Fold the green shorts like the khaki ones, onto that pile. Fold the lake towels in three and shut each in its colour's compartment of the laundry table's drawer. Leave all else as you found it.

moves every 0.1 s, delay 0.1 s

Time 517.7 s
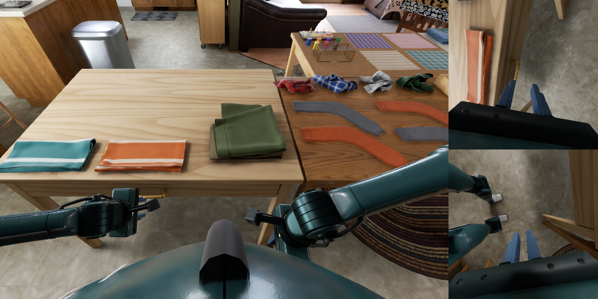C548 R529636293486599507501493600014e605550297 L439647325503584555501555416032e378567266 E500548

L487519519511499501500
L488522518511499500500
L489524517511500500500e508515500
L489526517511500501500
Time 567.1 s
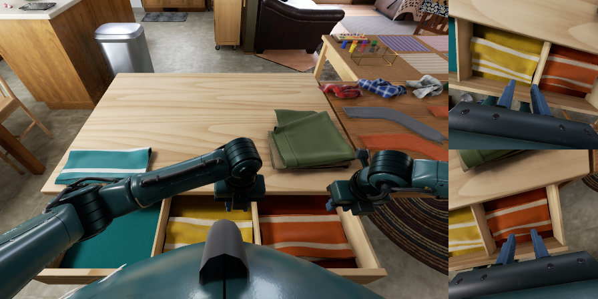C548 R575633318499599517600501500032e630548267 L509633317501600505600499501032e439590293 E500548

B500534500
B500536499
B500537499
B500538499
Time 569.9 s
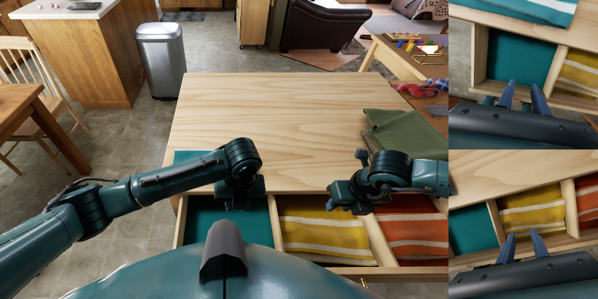C548 R575633318499599517600500500032e629548267 L509633317501600504600499501032e438590293 E500548

hold
hold
hold
hold
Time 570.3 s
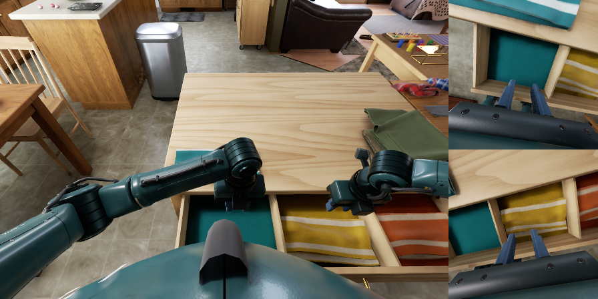C548 R575633318499599517600501500032e629548267 L508633317501600504600499501032e437590293 E500548

hold
R496500503500500501524 L496500504500500499524
R492501508 L492501508501500499500
R488501513501500502500 L486501513502500498500
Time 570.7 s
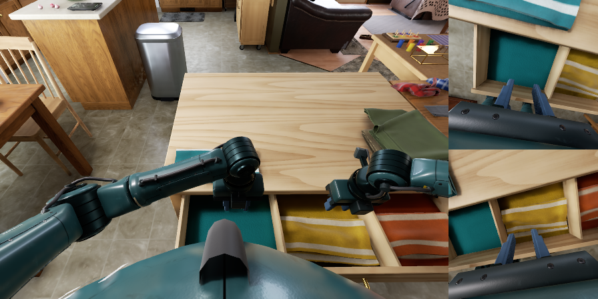C548 R573633319498599517600501500038e628548268 L507633318501600505600499501043e437590293 E500548

R484501517501500503500 L481501518502499497500
R480501522501500504500 L477501522502499496500
R477501525501500505500 L475502524502500495500
R476502526502500505500 L474502525502500495500
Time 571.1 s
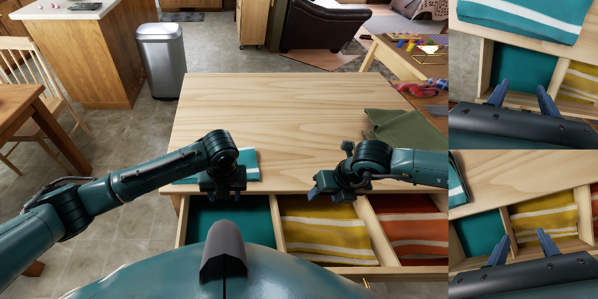C548 R566634327494598518600506501056e625550274 L499634326506600508600494502056e429589293 E500548

R476502526502500504500 L473502525502499496500
R476501526501500504500 L474502525503499496500
R476502525501500505500 L474503526503499495500
R477502525502500505500e483504519 L474502526503500495500
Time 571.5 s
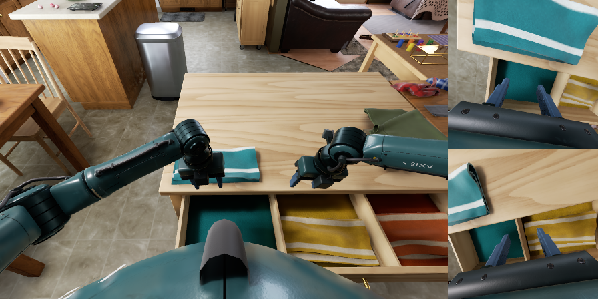C548 R556635339487597520599513501056e618553283 L488635337513599511599487503056e419587291 E500548

R477501525502500505500 L474501525503500495500
R476501525501500504500 L473501525503499496500
R476502525501500504500 L473501525502499496500
R476502525502500505500 L474501526502499495500
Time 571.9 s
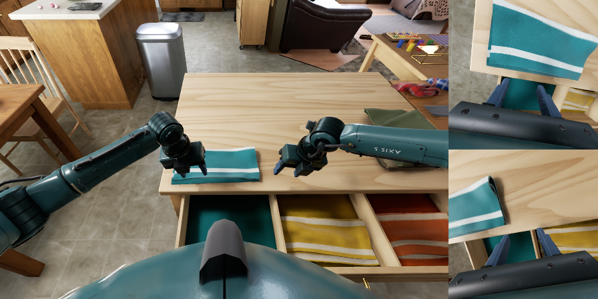C548 R545636349481596521598519501056e610555291 L476636348519597515598480503056e412585288 E500548

R476501525502500505500 L474502526503499495500
R476501525501500505500 L473502525503500496500
R477502525501500504500 L473502524503500496500
R479502523502501504500 L476501523503499496500
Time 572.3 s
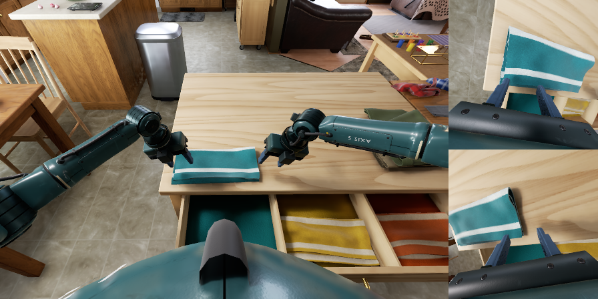C548 R535636360474594523596526501056e601558298 L464636359526595519596473502056e408584287 E500548

R482502520502501504500 L480502519502499496500e496494502
R487501515501500503500 L485501514
R491500511 L490501509501500499500
R495500505 L496500505
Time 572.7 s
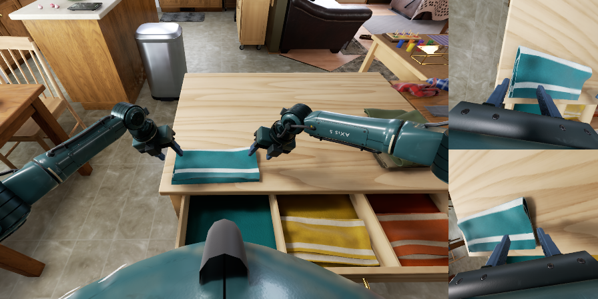C548 R528637368470592524595531501056e593561302 L457637366530593521595469502056e406581288 E500548

hold
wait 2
L500500500
hold
R500502500500500501500 L501502500
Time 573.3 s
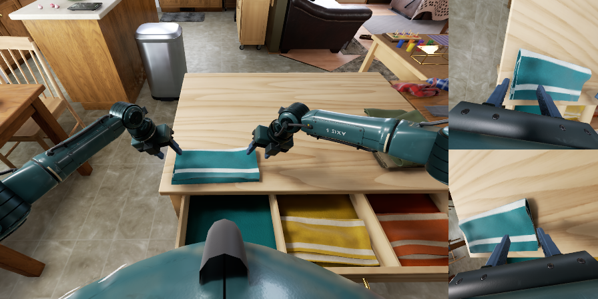C548 R527637369470592525595531501056e591562303 L456637367530593522595468502056e406581288 E500548

R500505501 L502505500
R499509501 L502509501
R496511500 L503511501
R496513500 L504514501
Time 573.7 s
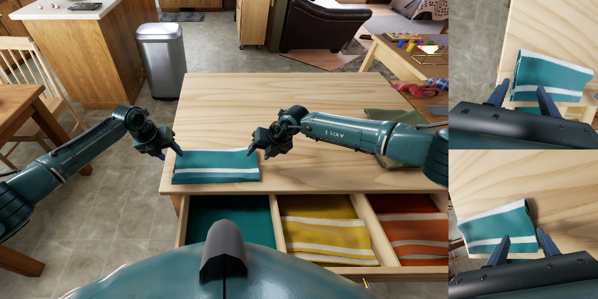C548 R526640369469592525595532501056e591563302 L456640367530593522595468502056e407582288 E500548

R497514501501500500500 L505515502
R497515501 L504516502
R496516501 L504515501
R497514501 L504514500
